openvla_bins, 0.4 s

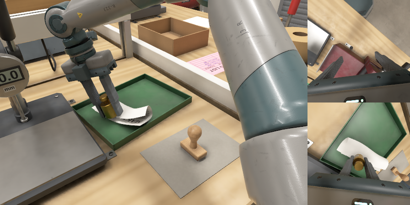R -120 25 646, 31 82 48, 91 -11 -40, 41. L -459 127 134, 4 82 57, -17 57 -81, 128. Camera 409, -3 -82 -57

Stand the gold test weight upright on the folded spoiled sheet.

131 129 131 132 108 138 62 128 128 128 128 128 128 255
